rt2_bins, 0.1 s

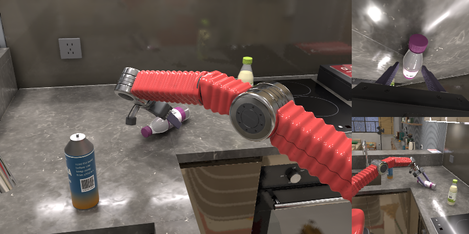R 758 374 915, 53 -47 -70, 75 65 14, 79. Camera -326 540 1479, 88 -16 -45, -17 -99 1

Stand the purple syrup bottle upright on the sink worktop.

0 130 127 125 128 128 128 97
